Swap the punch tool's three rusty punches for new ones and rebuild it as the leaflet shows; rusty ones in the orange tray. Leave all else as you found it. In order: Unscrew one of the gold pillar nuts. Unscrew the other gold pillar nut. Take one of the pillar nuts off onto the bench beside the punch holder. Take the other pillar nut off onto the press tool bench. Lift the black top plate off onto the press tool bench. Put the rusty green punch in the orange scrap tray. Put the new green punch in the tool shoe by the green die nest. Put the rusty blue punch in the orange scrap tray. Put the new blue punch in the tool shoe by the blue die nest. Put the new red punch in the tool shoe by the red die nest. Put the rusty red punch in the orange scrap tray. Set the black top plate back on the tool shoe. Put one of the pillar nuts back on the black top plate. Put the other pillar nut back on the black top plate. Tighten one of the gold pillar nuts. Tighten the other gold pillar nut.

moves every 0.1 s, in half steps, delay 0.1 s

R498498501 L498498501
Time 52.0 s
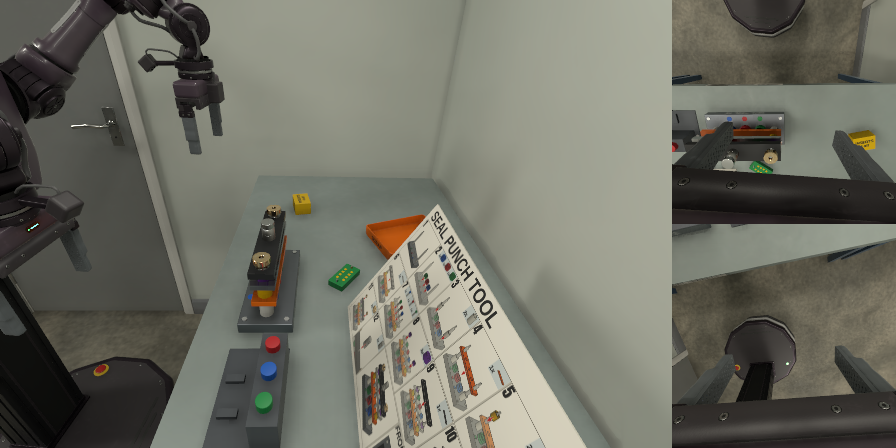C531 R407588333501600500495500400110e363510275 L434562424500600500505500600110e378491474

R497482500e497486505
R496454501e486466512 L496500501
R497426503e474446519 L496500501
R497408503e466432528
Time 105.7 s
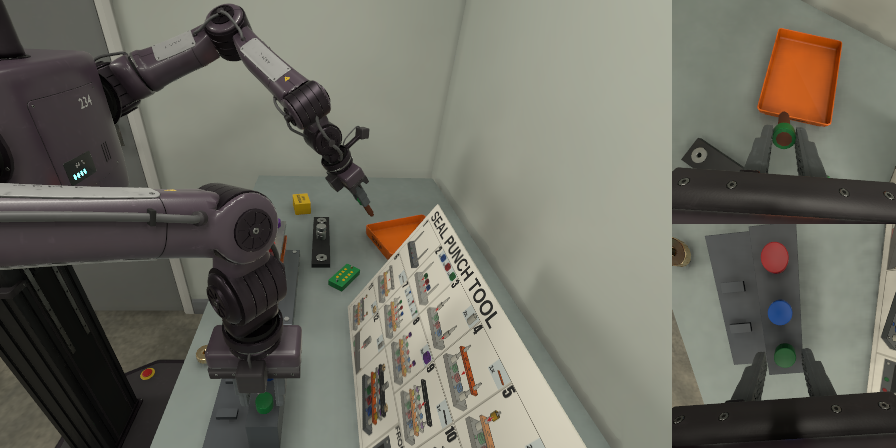C531 R481619318500600500600500504038e425521277 L524603442550582529550500413024e440512467

R498506501 L580546555514514470500e516588531
L579544554514514470500e511582525
L575542552512514471500e509572516
L560534541508512475500e505556509
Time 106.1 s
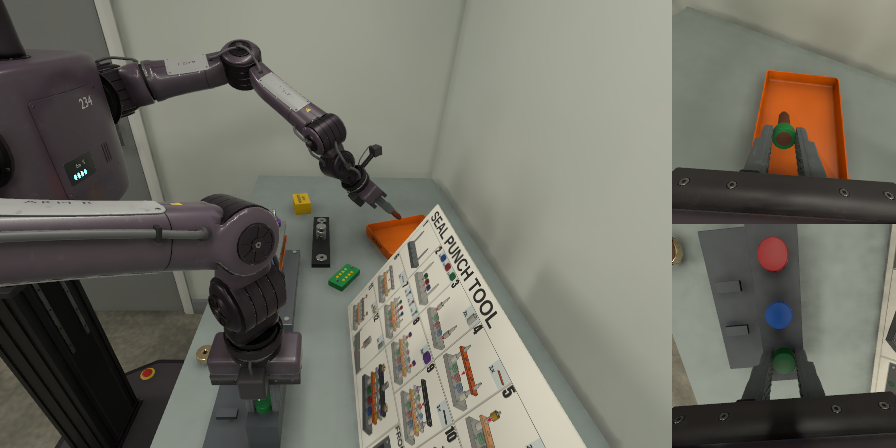C531 R481622318501600500600499504024e425524277 L543614453568566531540501409024e443529474

L543524529506508482500e503546503
L521510516504504489500e501532502
Le506514498
hold
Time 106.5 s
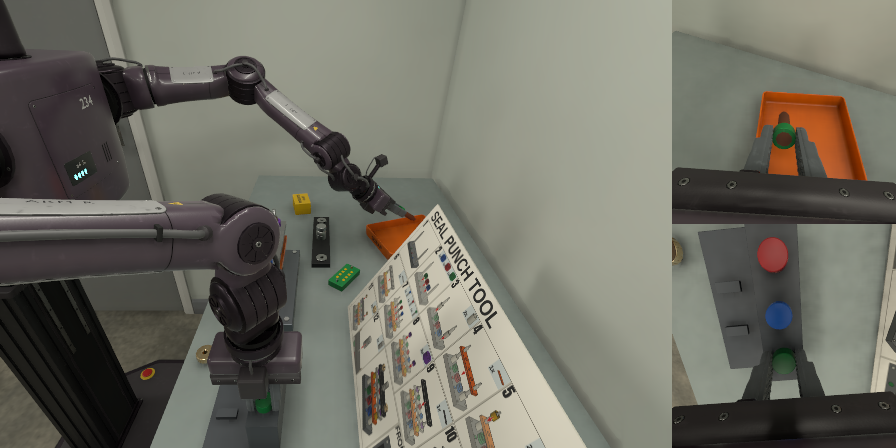C531 R481622318501600500600499504024e425524277 L551619459576557530536500407024e443538476

hold
L497498500
hold
L497498500
L499498498
hold
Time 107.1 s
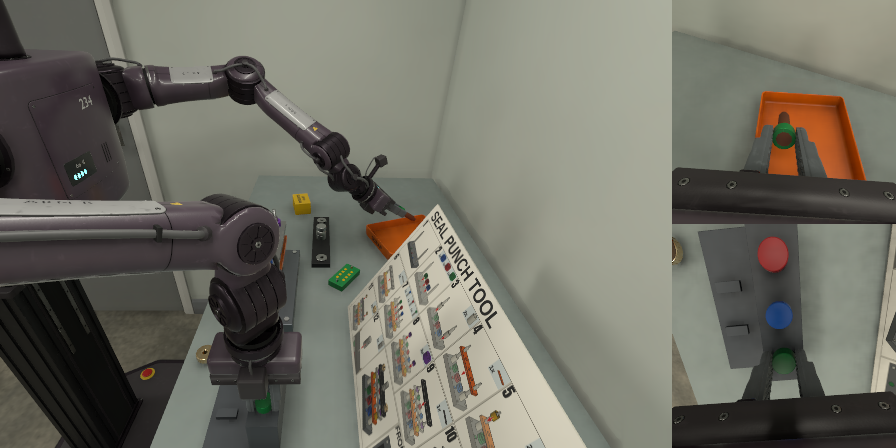C531 R481622318501600500600499504024e425524277 L551619458577557530536500407024e443538476

hold
hold
R496468501
R496436501
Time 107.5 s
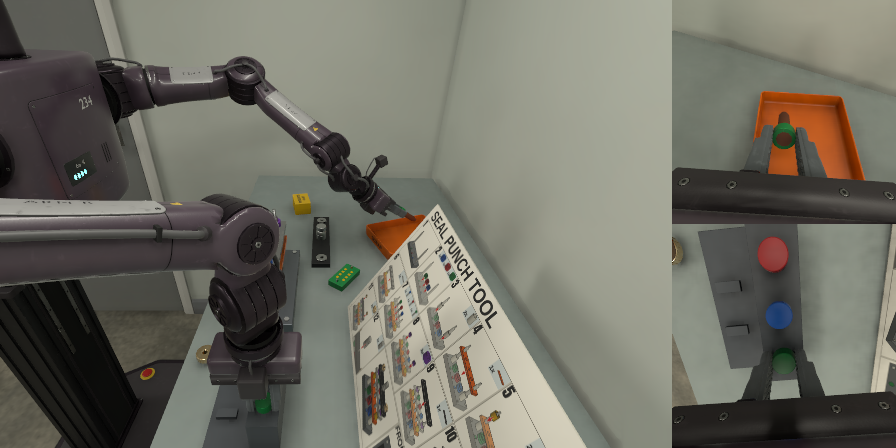C531 R481621318500600500600500504024e425524277 L551619458577557529536500407024e443538475

R497410503
R497396503
R496390508e492448515
R496392517e490426529
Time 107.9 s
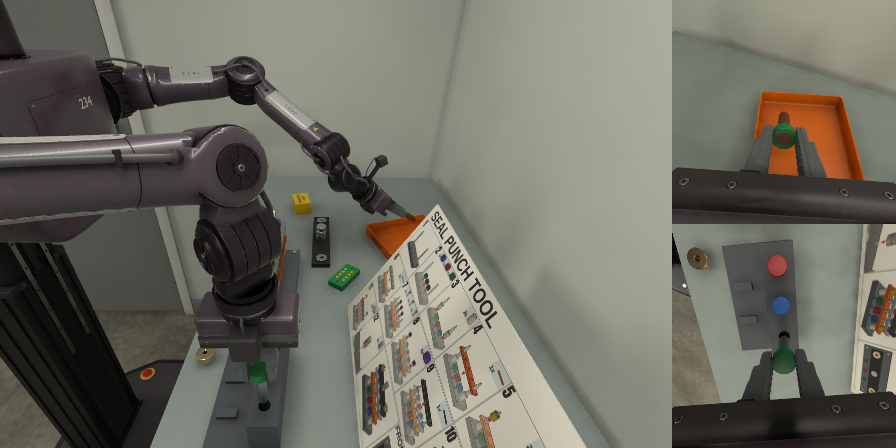C531 R481598318501600500600499504024e420515276 L551618458577557530536500407024e443538475

R492402541e495418544
R488416563e504428551
R484442584e512440558
R483468598e522452563
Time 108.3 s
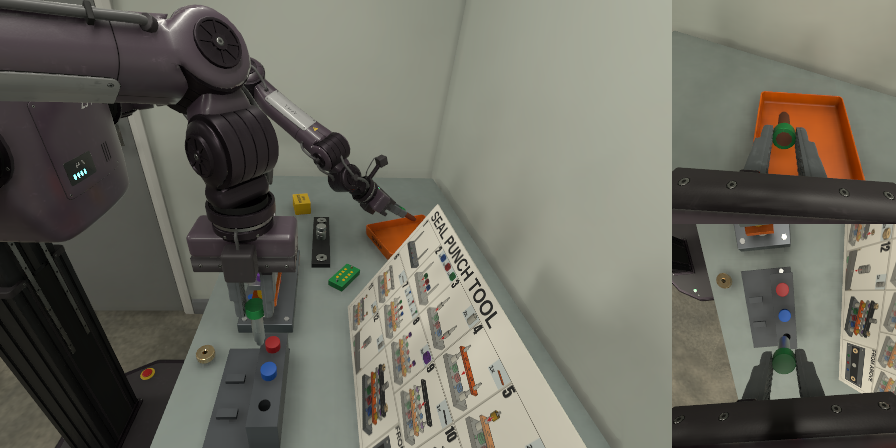C531 R479581328501600500600499504024e419503283 L551618458577557530536500407024e443538475

R484486605e532470562
R484494608e537484560
R481498608e540492563
R480498606e540492566
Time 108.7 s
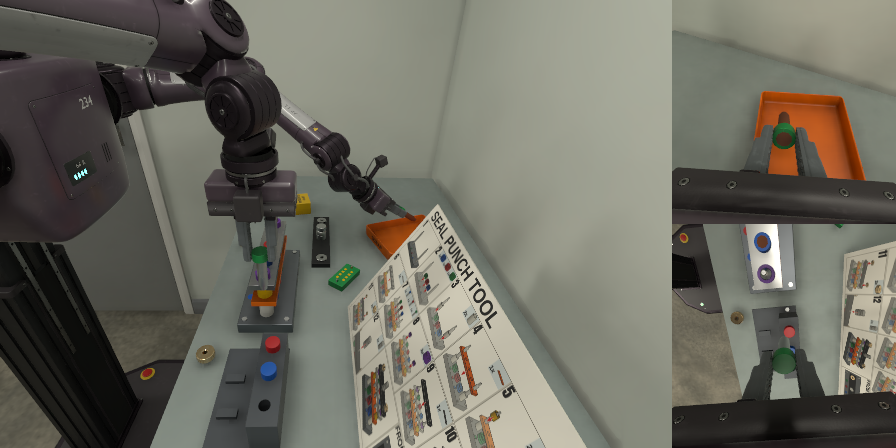C531 R476579351501600499600499504024e424495296 L551619458577557529536500407024e443538475

R480498606e537494571
R482498606e535496578
R482500606e533500582
R482498606e528502586
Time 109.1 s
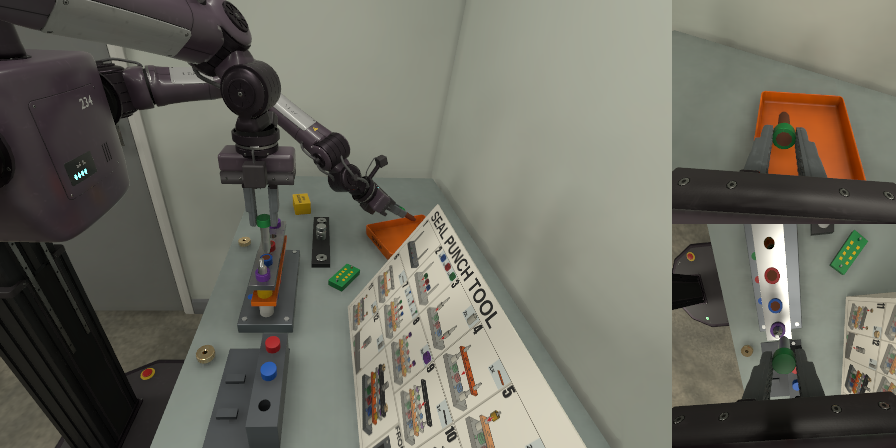C531 R473579378501600499600499504024e434493315 L551619458577557529536500407024e443538475

R481498605e522504588
R481502602e518508590
R485518591e517516582
R487536574e518524571
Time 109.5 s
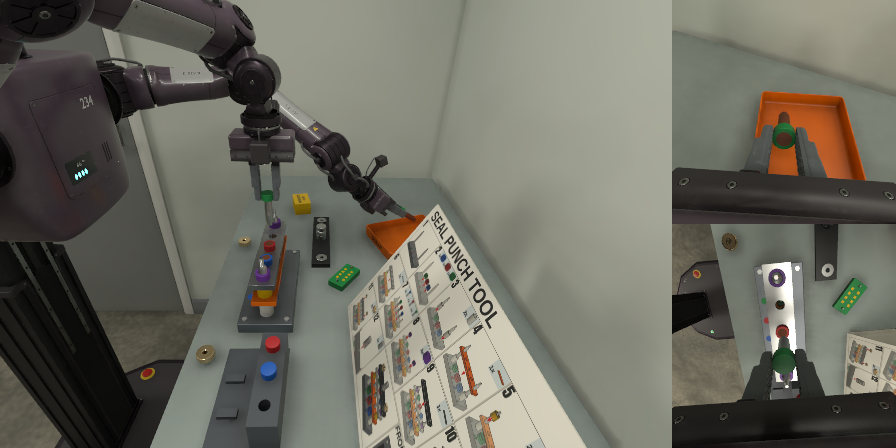C531 R470580399501600499600499504024e437493330 L551619459577557529536500407024e443538475

R492546543
R496546514
R497528497
hold
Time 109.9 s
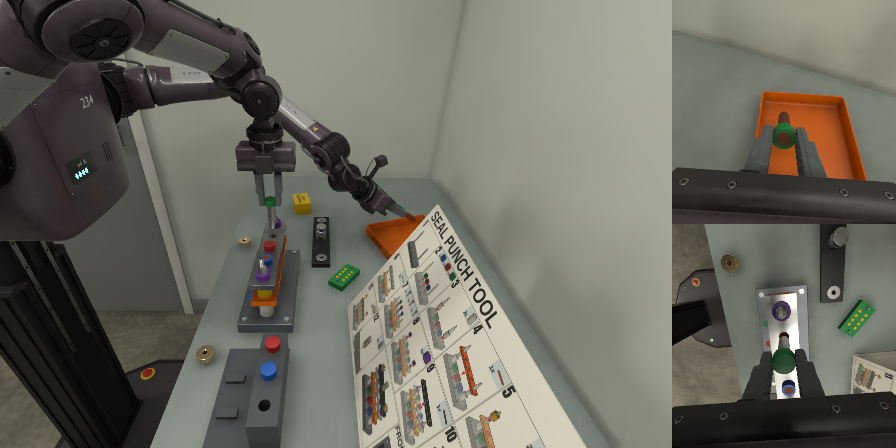C531 R469590408501600500600499504024e441499340 L551619459577557529536500407024e443538475

R497496497500500500500
hold
hold
hold
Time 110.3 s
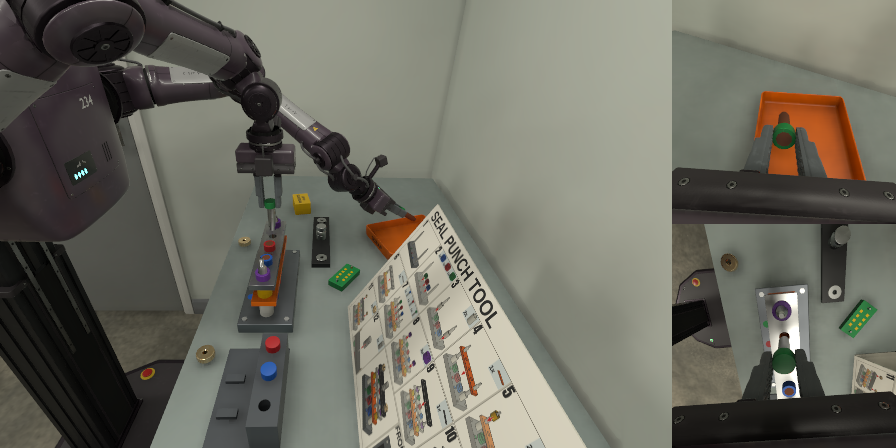C531 R469590408501600500600499504024e441499340 L551619458577557529536500407024e443538475

hold
R498498494
R498500491
R498500491
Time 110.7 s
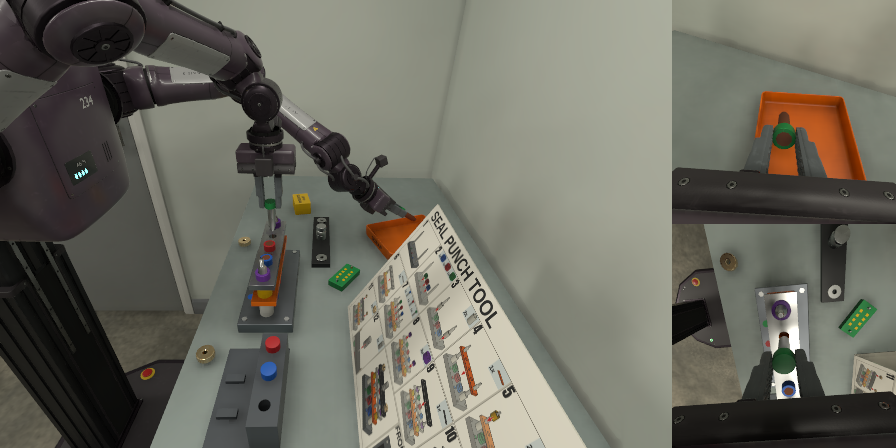C531 R469590407501600500600499504024e441499339 L551619459577557529536500407024e443538475

hold
hold
hold
R497508500 L497514500500498500500
R497520500 L497530500
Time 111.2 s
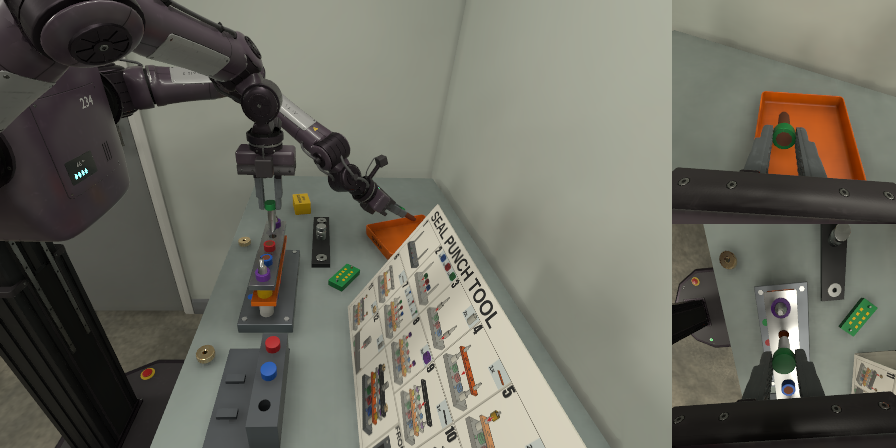C531 R469590407501600500600499504024e441499339 L551619459577557529536500407024e443538475

R497524497 L497536500502496499500
R497520497 L497532500502496499516
R496518498 L496520498500498500500
R496518498
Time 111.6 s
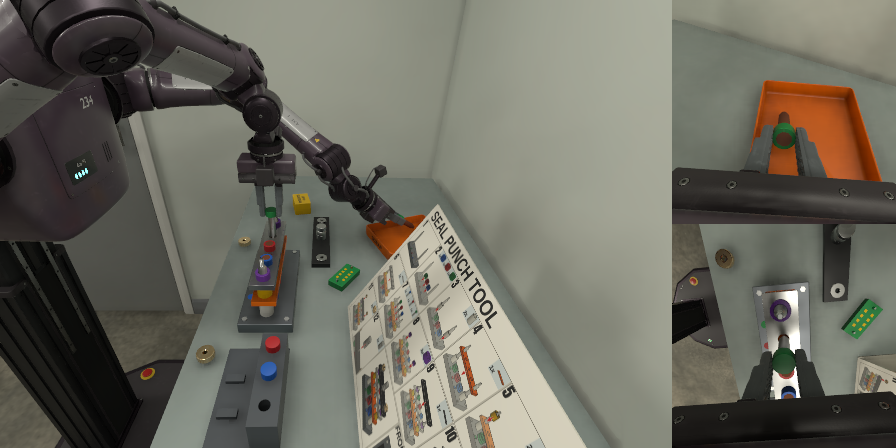C531 R469595407501600500600499504024e443502339 L551627459576557531538500408024e444543473

L496498498
hold
R499498498
hold
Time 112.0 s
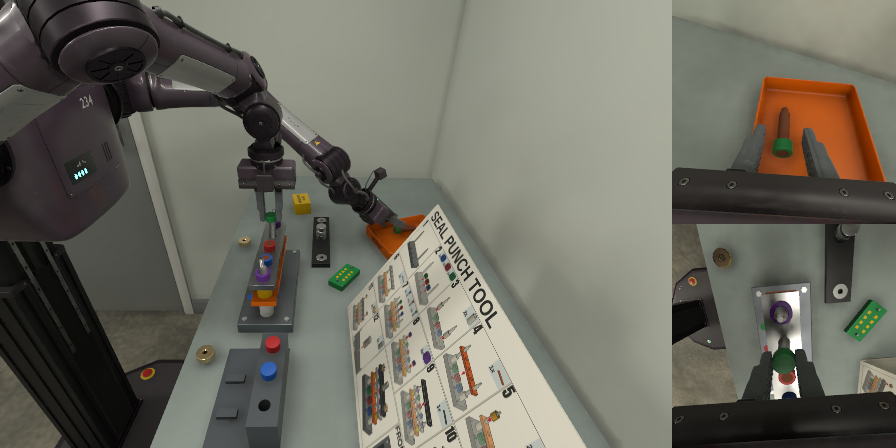C531 R469598407501600500600499504024e444503340 L551627459576557532539500408040e444544472

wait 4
L496496498
hold
R496496498 L497496497
hold
hold
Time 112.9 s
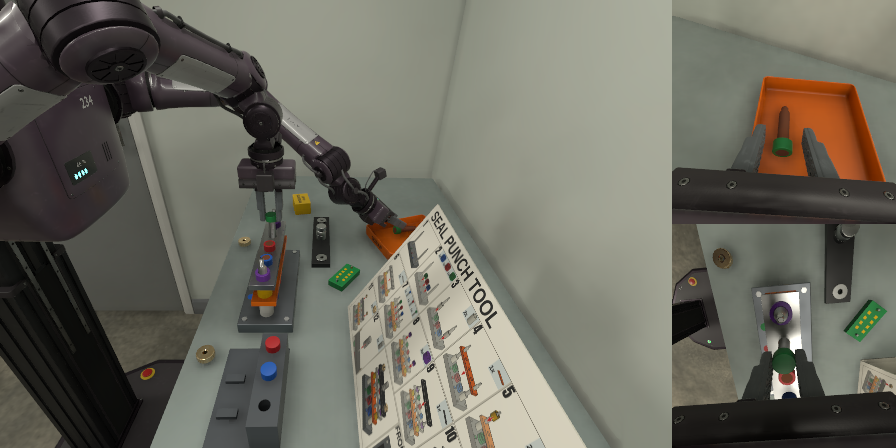C531 R469597407501600500600499504024e444503340 L551627459576557532539500408040e444544472

R499522498500500500505
R499544498 L496492498
R497548497e511524509 L493468495498500504500
R497540497502500499514e509520508 L489444491496498508500
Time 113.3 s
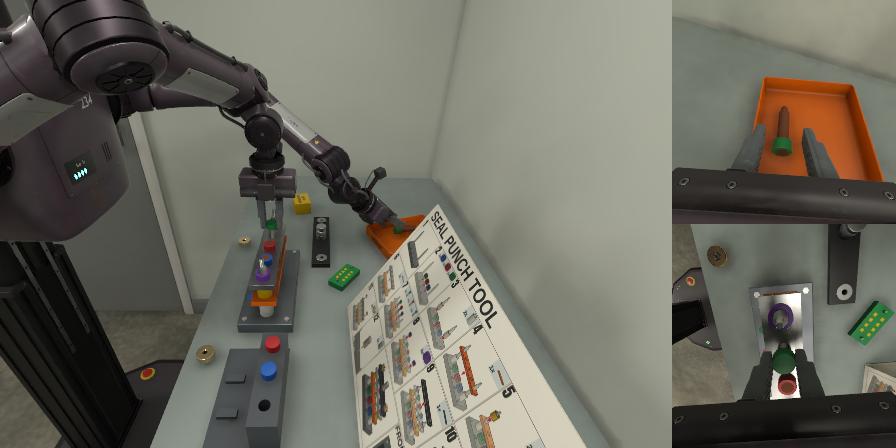C531 R469604407500600499600500504024e445506341 L551626459575558532538500408040e444543473

R496524498e506514508 L479442481491496518500
L468456472486496530500
R497500497500500500500 L463466468484496534500
L462474467484496534500
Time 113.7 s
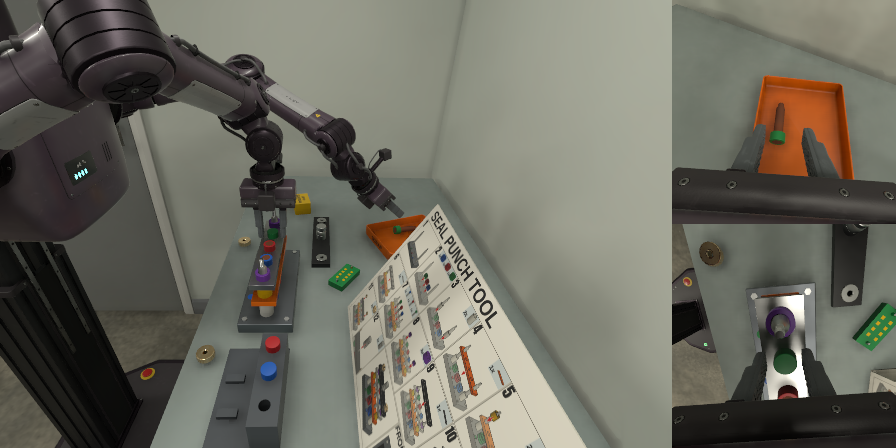C531 R469608407501600500600499504038e446508341 L546615454564572528541499409040e443536474

L462476467484494534500
R499494498 L460476465483494535500
R497470497 L456474464483494535500
R499442493 L452472459483494535496
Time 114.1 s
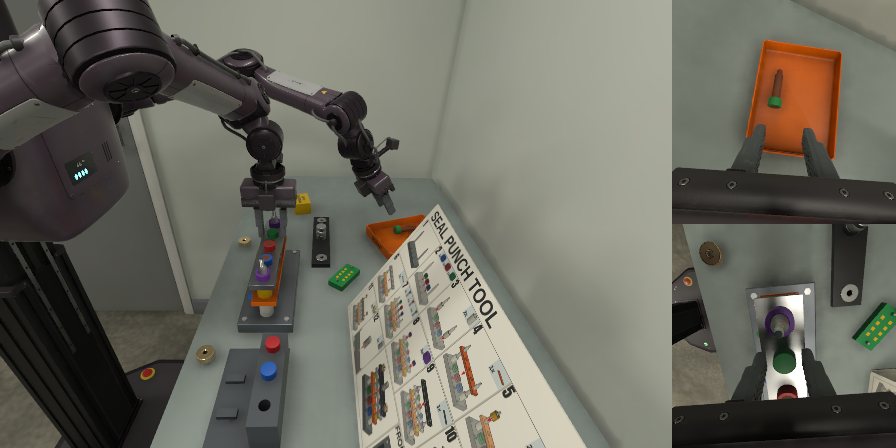C531 R469608407500600500600500504038e446508341 L538610447542589520544499410040e445533470

R501434467 L442472447483492533500e510476447
R505442438 L429472434485490529500e506458451
R509466414 L424472425490490522500e497456469
R513488397 L419476422492488515500e493456482
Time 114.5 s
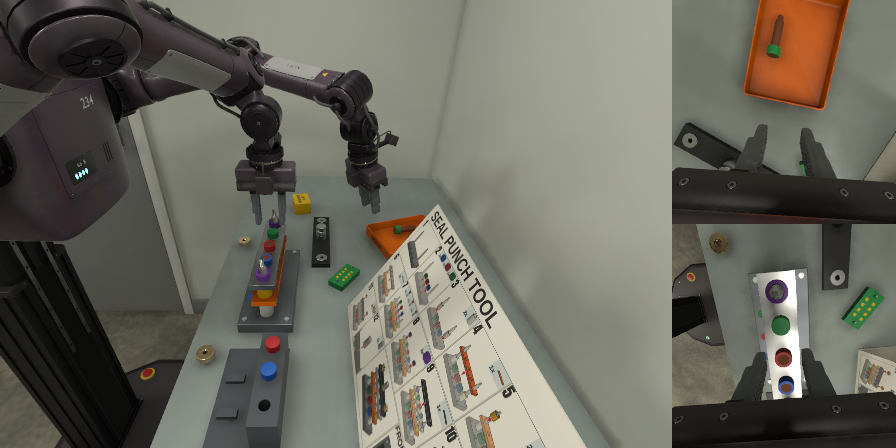C531 R470595398501600500600499504038e443501333 L525604436520597511550499413036e446526461

R515498393 L416480422493486511500e489450483
R516500395 L417480423493486511500e488452479
R514500396 L417480423493488511500e488458476
R513498395 L419482422493488511500e492472478
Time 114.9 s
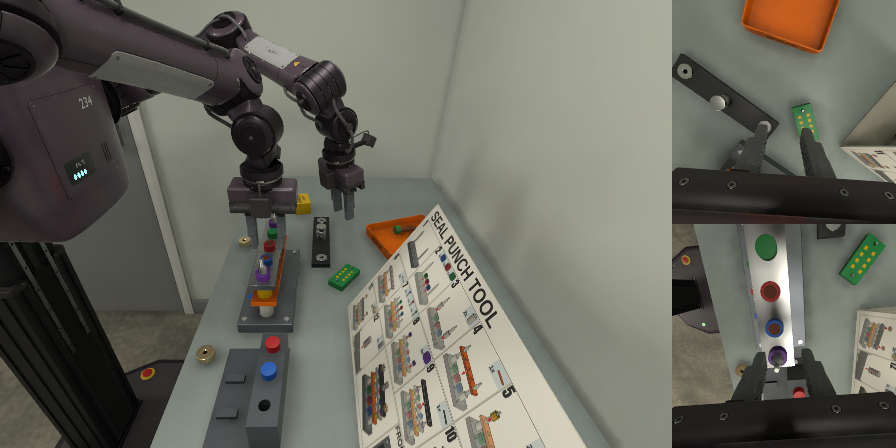C531 R474594375501600500600499504038e439500315 L507600418510599507558500419036e443515459

R513498395 L419482422492486509500e492474478
R514500396 L419482422492486509500e490474479
R514500396 L419484422494488508500e492476475
R514504399 L420486424492488506500e495484475
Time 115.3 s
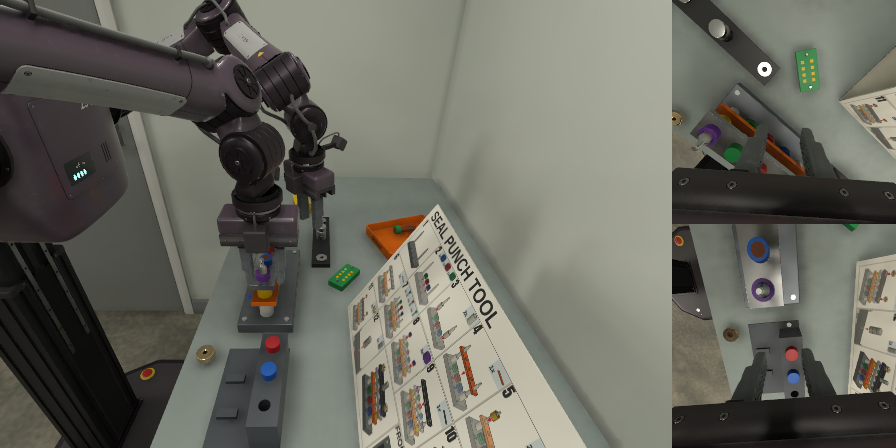C531 R477595351500600500600500505038e431501298 L489596401503600503566500425036e440507456

R513520410 L421492425495488504500
R511538426e494542458 L425502430497488503500
R507552450e507550468 L446528449498492501500
R504564473e516550481 L470554473498496501500
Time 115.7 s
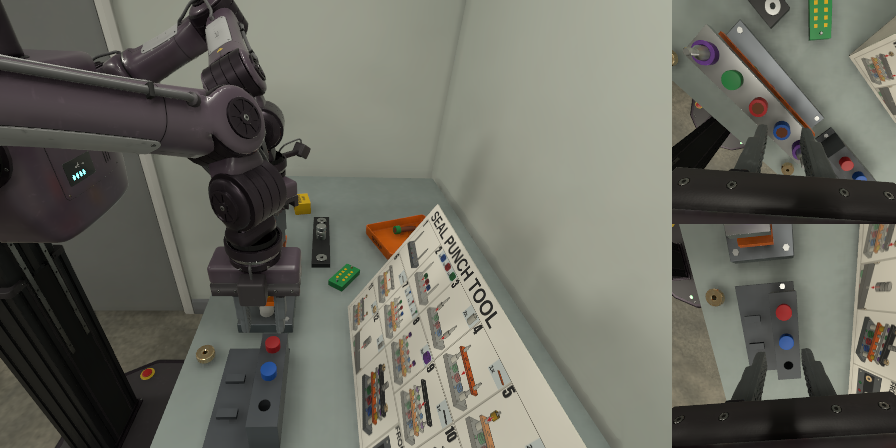C531 R480602331500600500600500504038e426509285 L472597384501600500573500432036e440506449

R502570490e521550490 L487560490498498501500
R500570500e523554493 L496552501500498500464
R497560503 L498528504500500500500
R496550501502500499462 L497510503
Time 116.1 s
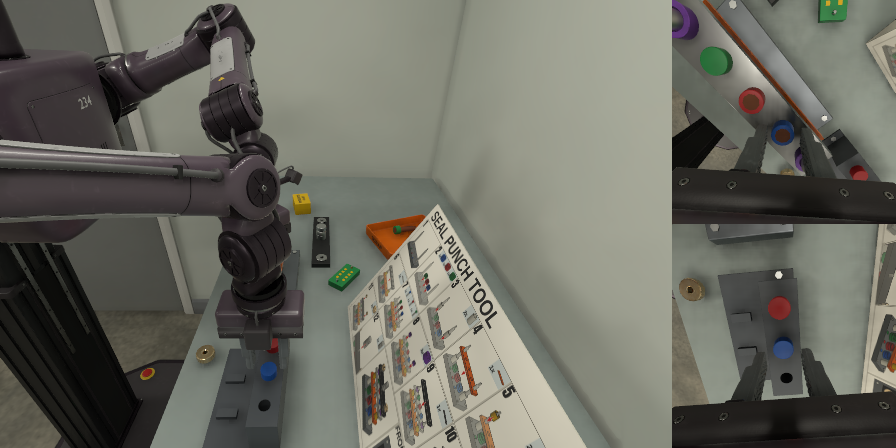C531 R480618330500600500600500505038e430519283 L470608383500600500574500433033e443512447

R497528503e508522501
Re507514502
R498498501
hold
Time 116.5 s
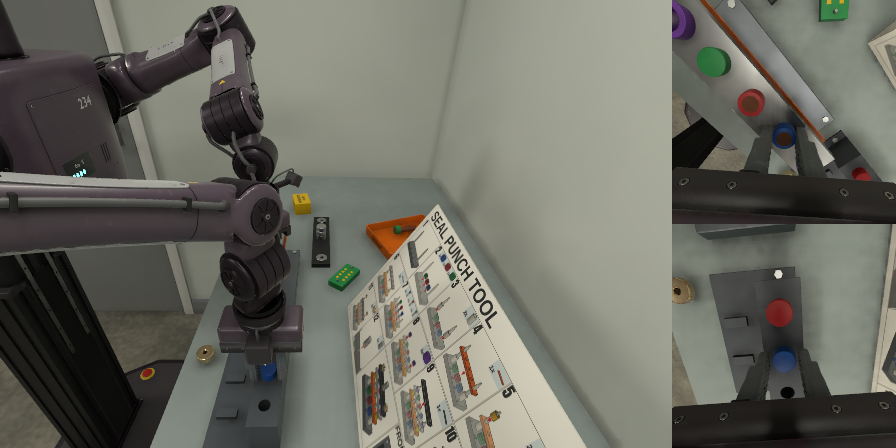C531 R480622330501600500600499505025e431522282 L470608383500600500574500432024e443512447

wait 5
R497500505 L498500504
hold
hold
hold
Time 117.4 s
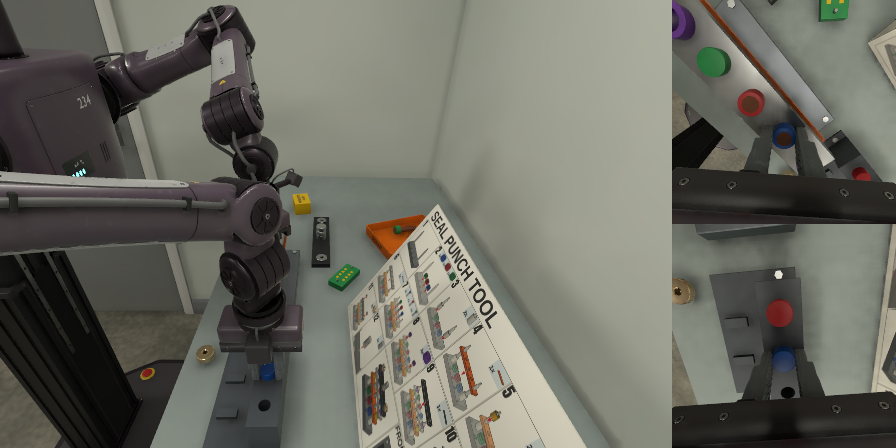C531 R480622330501600500600499505024e431522282 L470608383500600500574500432024e443512448

L498472504
L497444503
L498424501
R497494503 L497416503e469444495
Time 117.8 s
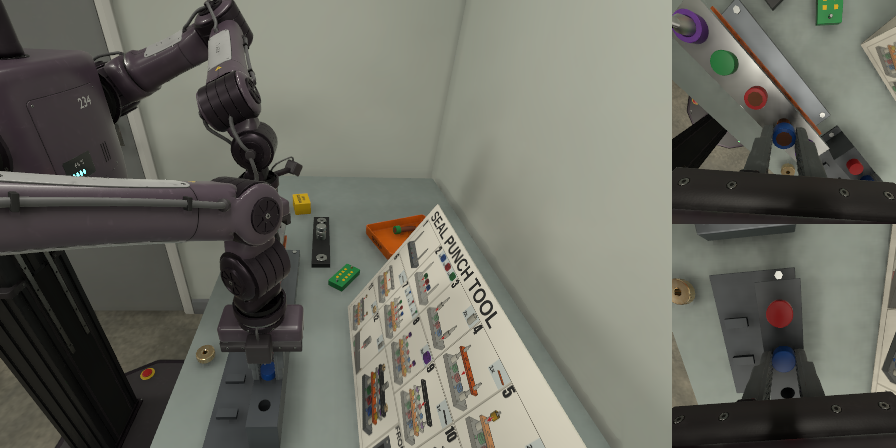C531 R480622330501600500600499505024e431522282 L470601383500600500574500432024e442509448

R497470503 L501412504e463438490
R497438503 L508418509503502497500e462442485
R497410503 L533438530508504491500e465452477
R498394504 L561464551514508486500e477468472
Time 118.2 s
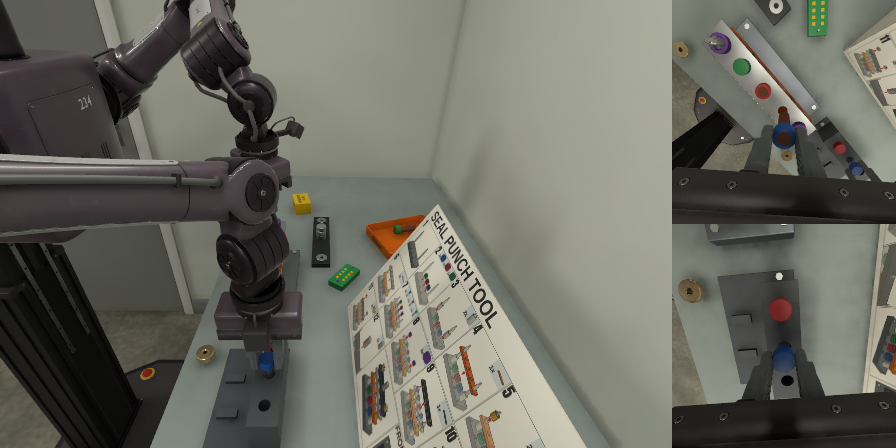C531 R480610330501600501600499505024e428518281 L474581386503600503573500431024e432494447

R498392510e486448514 L579494559517512483500e492490472
R497394518e485428529 L587518563519512482500e505508475
R491402536e488428539 L585532564519512479500e517522483
R485416560e497436549 L581538562518512477500
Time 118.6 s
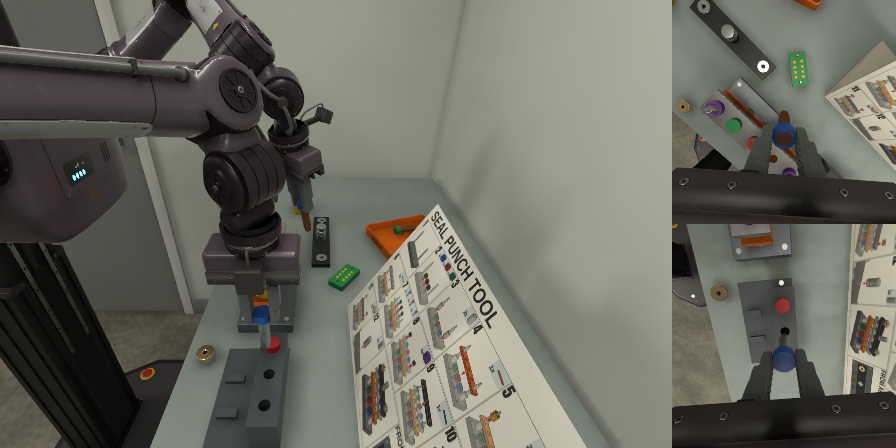C531 R479587334501600500600499505024e424504286 L493584398517597515566500425024e432494443

R480442585e508448559 L577542560516512479500
R476466599e522464563 L577544558516512479500e530544495
R476484604e532482562 L580544558518512477500e538556507
R477496606e536490564 L580546558518512477500e537562513
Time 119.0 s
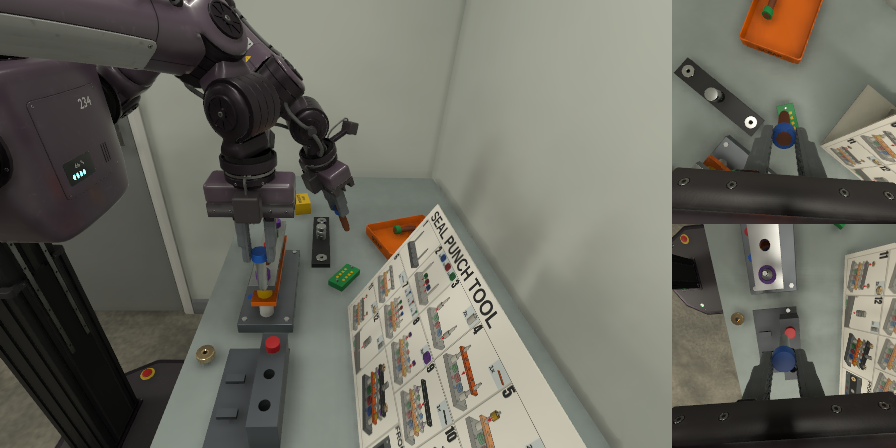C531 R476579351501600500600499504024e425496295 L509592409532592524560500420024e436499442

R477500606500500500500 L579546556515512477500e534564518
R476502604 L579544556513512476500e532568523
R478516595 L579542556513512476500e530576527
R481534579 L578542555513512476500e526580531
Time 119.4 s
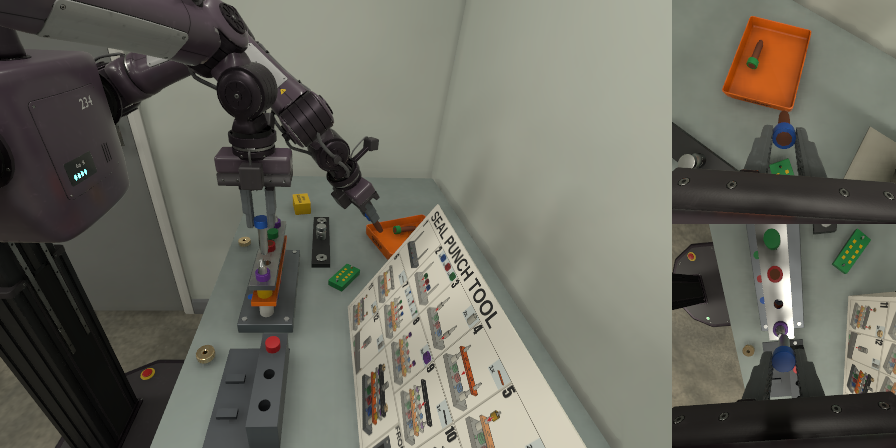C531 R472580374501600500600499504024e432494310 L528602421549582530553500415024e443512446

R487546547 L578544555513512476500e522582529
R496548517 L579544554513512476500e516586528
R497530500 L578542552512512474500e510584528
L574540550511512475500e507576518
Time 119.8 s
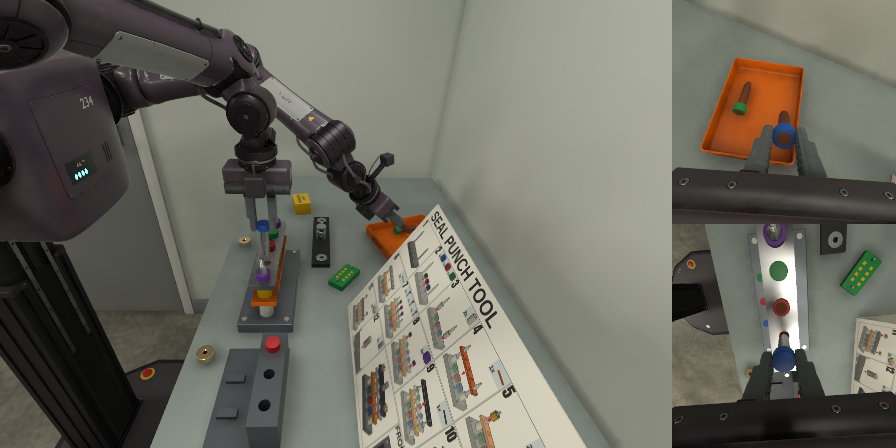C531 R470590383501600500600499504024e439498318 L548613435567567533544500410024e448533454

L558530540509510479500e505562506
Re503502503 L539520530506508485500e501550502
L517510514502504490500e498532501
hold
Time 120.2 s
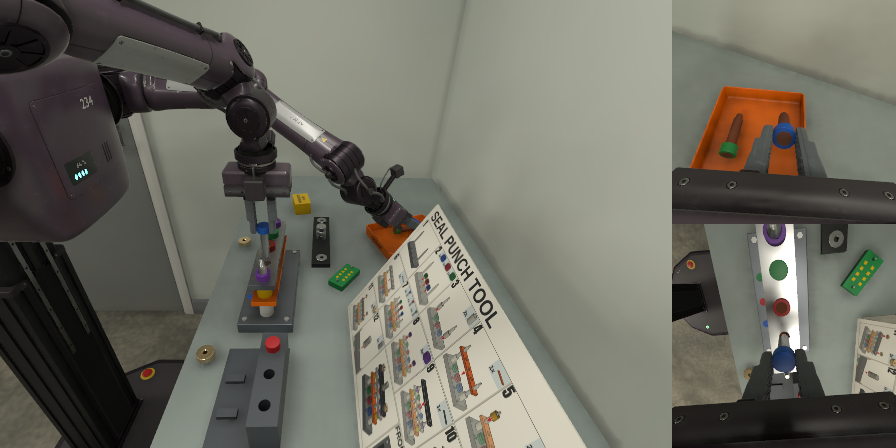C531 R470590383501600500600499504024e439498318 L558618441575558532539500408024e448541456

hold
L497498500
hold
hold
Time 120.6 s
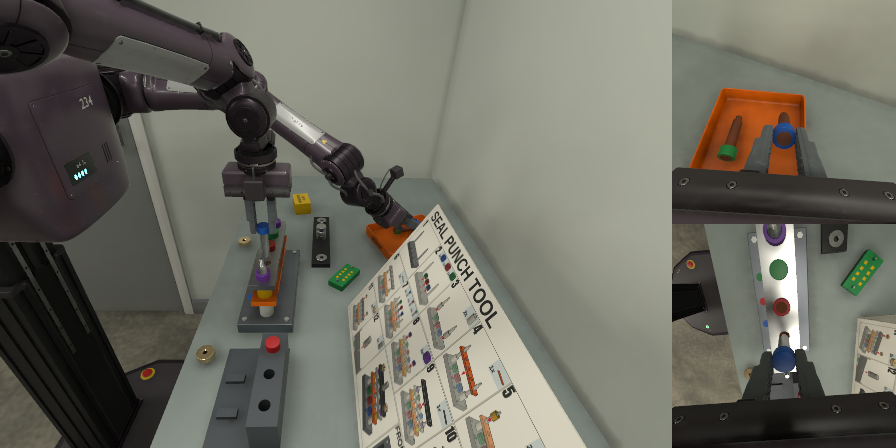C531 R470590383501600500600499504024e439498318 L558619441576557531539500408024e448542457

hold
hold
R497498497 L496496498
hold
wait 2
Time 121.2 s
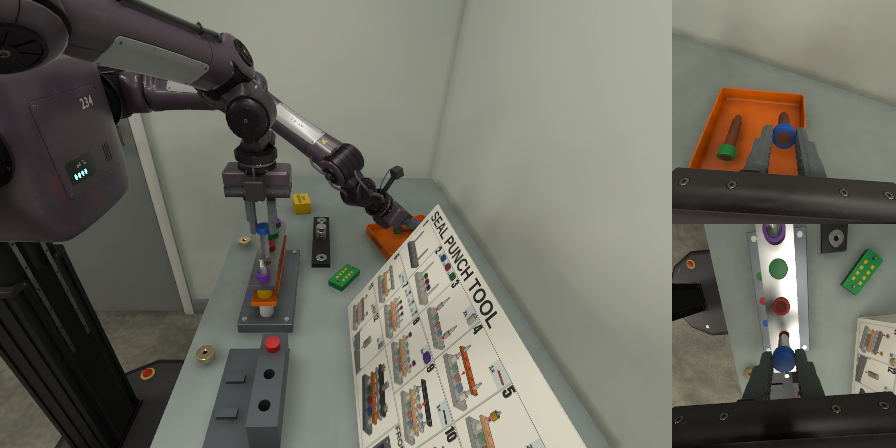C531 R470590383501600500600499504024e439498317 L558619441576557531538500408024e448542456

R497508497 L496514501
R499520496 L494532502
R499524496 L494538502
R499520498 L496532501500502500516
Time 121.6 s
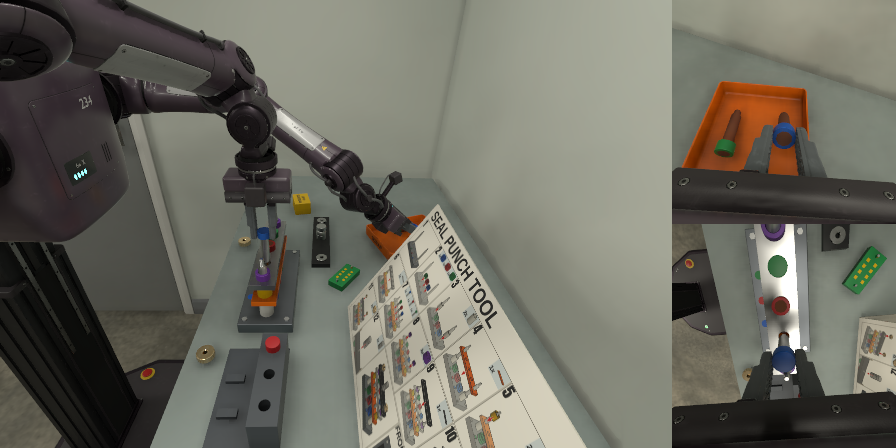C531 R470593382501600500600499504024e439499317 L558624442576557531539500408024e448545456

R497520500 L496518498
R494518500 L494506500
R497510500
R497502500
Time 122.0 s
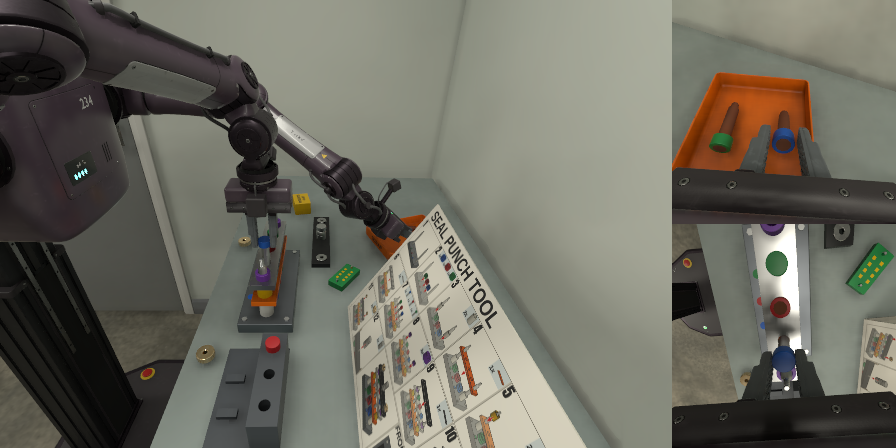C531 R470597382501600500600499504024e441502317 L558627442576557531538500407036e448548455

R497498500
hold
hold
hold
R497520500500500500505 L493470498500498503500
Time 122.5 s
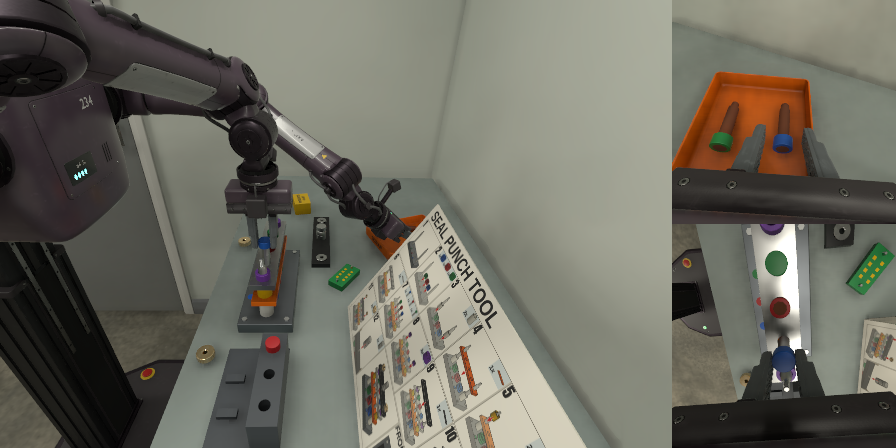C531 R470598382501600500600499504024e441502317 L558628442576557531538500407040e448548455

R497542500 L488444495498498507500
R497548500 L478442490491498518500
R497542500500500500514 L467456486488496529500
R497524500 L462464483486496533500
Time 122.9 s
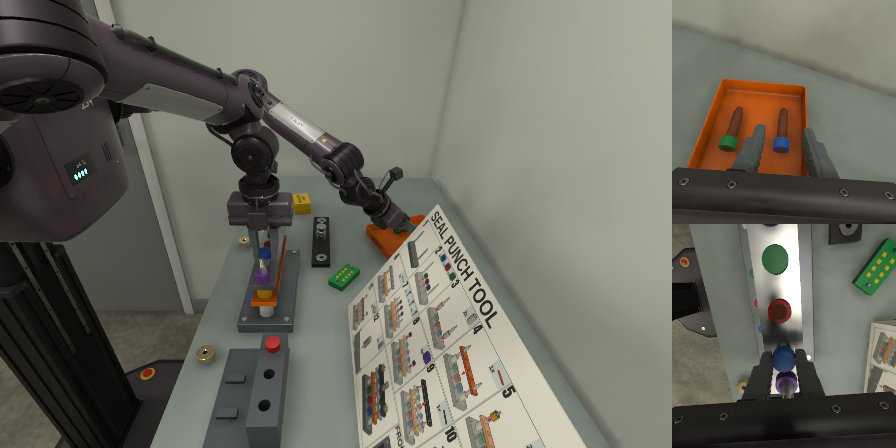C531 R470605382500600500600500504024e444506318 L556619440572563530539500408040e448542458

R499508498 L460472481486496533500
L459478482484494534500
L458478481484494534500
L456476479483494533500
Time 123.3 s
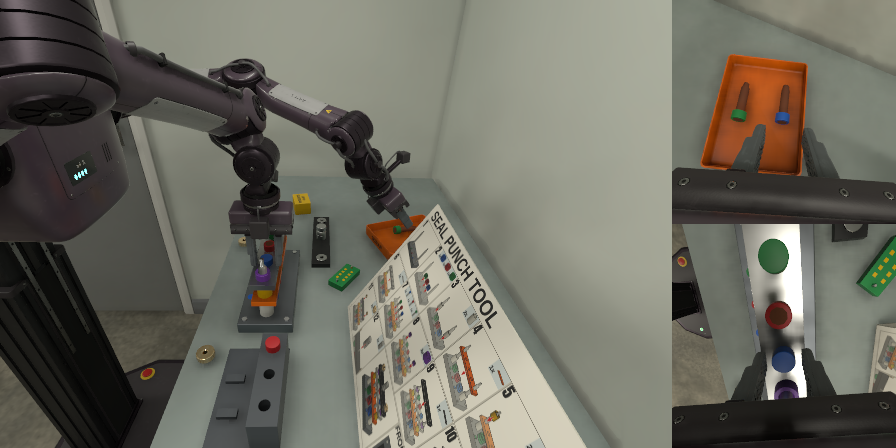C531 R470609382500600500600500504038e445508319 L547612436550584523542500409040e448536454

R497494500 L451476476485494531496
R497470500e490482501 L441474471485494531500
R498444494e482470494 L432470466483492530500e499476462
R502436472e477470475 L418470459487488524500e495458497
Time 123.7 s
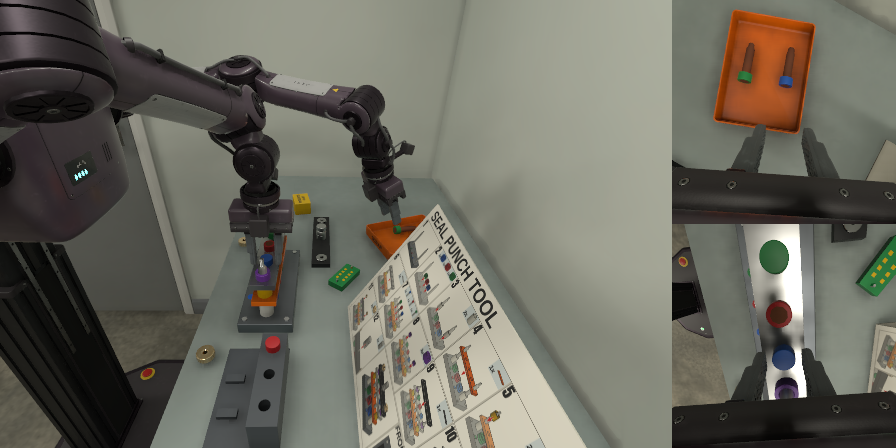C531 R471606382500600500600500504038e444506319 L538608431530594515546500411040e449534448

R509442445e474476457 L406472454490486519500e488452523
R517464421e472488442 L399478452492486515500e486450530
R522488405e474500438 L401482450492486512500e484450524
R524502398e474506438 L403482451493486511500e482450515
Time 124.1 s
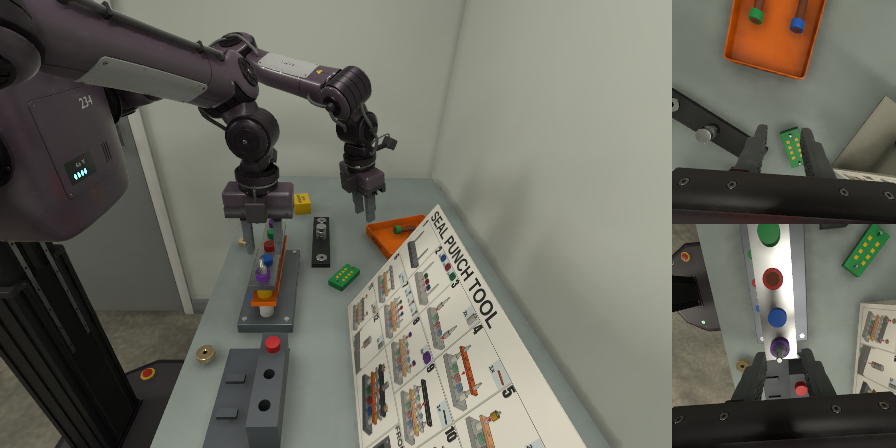C531 R473594371501600500600499504038e437501309 L519602421515599509554499416036e446522453

R524506401e476510444 L405482452493486511500e481450508
R520520412e483516455 L403480451493486511500e480450504
R516538429 L403482451492486509500e479454502
R509554455e509542474 L403484451492486509500e485470507
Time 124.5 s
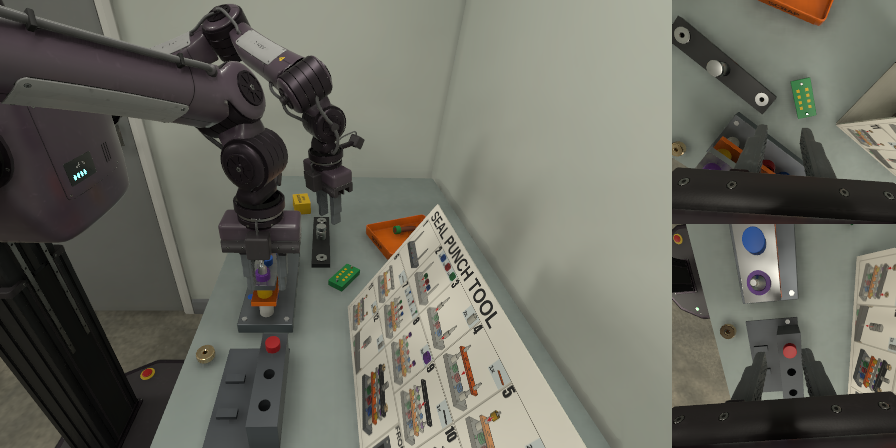C531 R478597350500600500600500505038e431503296 L498597410506600505563500422036e441510457

R503564476e521552482 L405488452494486508500e492490509
R502570490e525558489 L409494451494486505500e493488504
R502568499e524552498 L416504456497486503500e493486495
R497560500 L440530469498490501500e505506490
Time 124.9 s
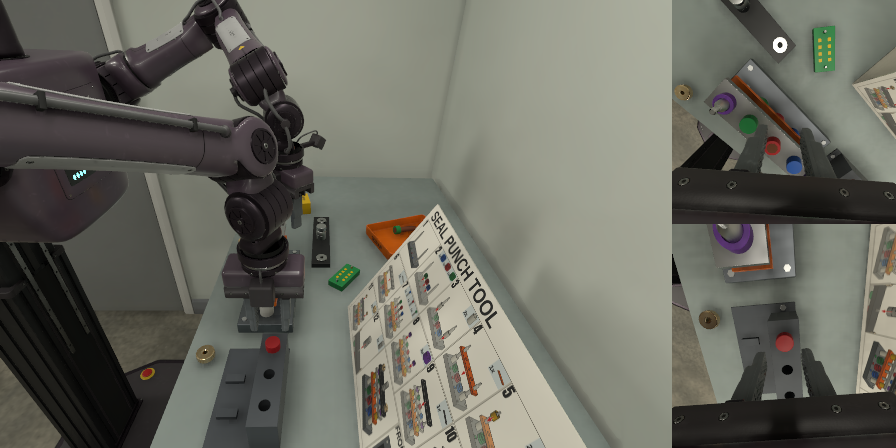C531 R480611342500600500600500505038e434513291 L478595399501600501571500429036e438505460

R496548501502500499462 L469554485e516526491
R498528504e511524501 L486560496e519532492
R500510503e507516502 L496550501
Re504504505 L498528501
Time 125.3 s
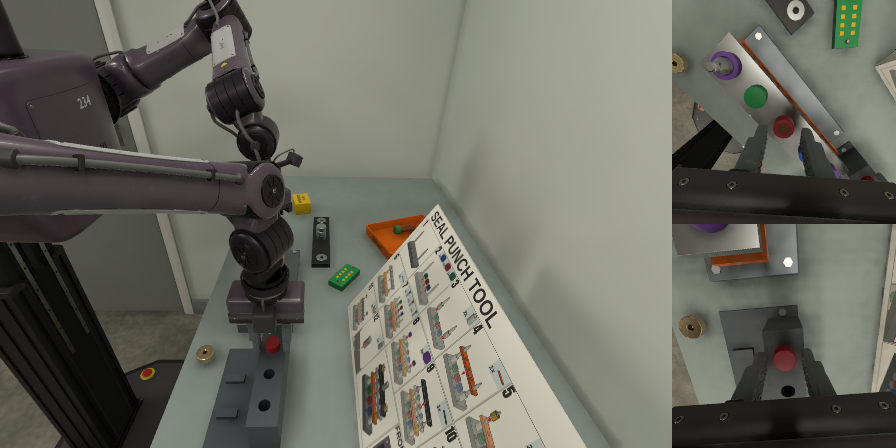C531 R480622342500600500600500505034e437520290 L469605395501600501574500433036e440508458

hold
L497498503
L497498503500500500464
hold
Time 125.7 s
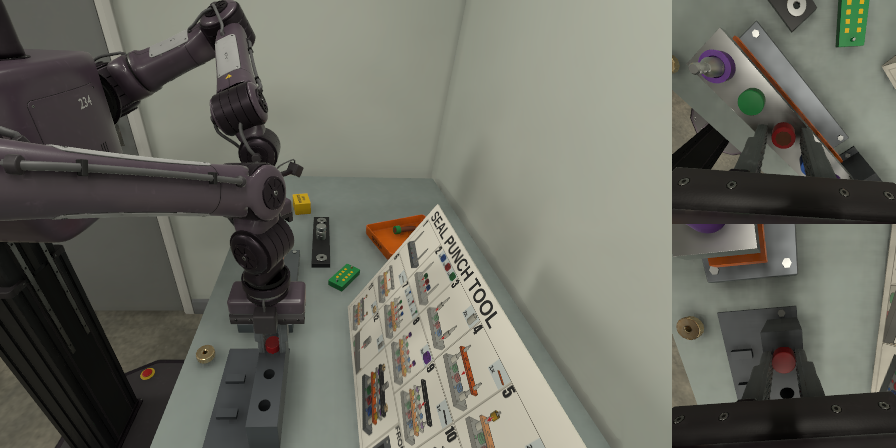C531 R480622342500600500600500505024e437520290 L469608395501600500574500432036e441510458

hold
hold
hold
hold
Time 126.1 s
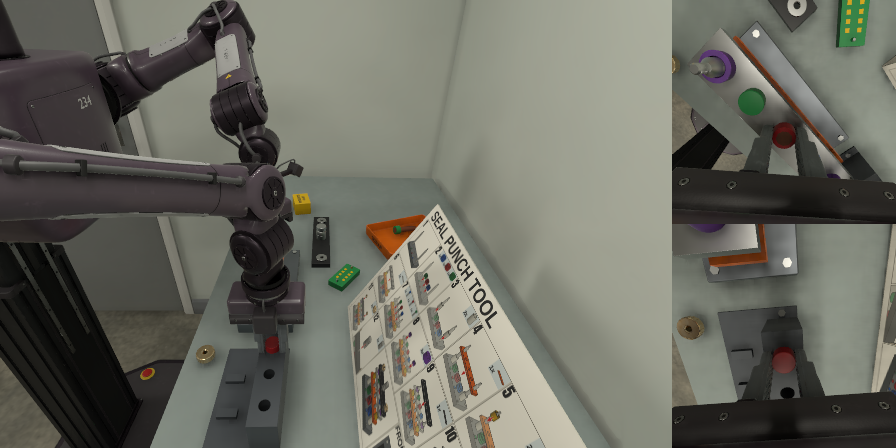C531 R480622342500600500600500505024e437520290 L470608395500600500574500432024e441510458

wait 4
R498498504 L498500504
hold
hold
hold
L498470504
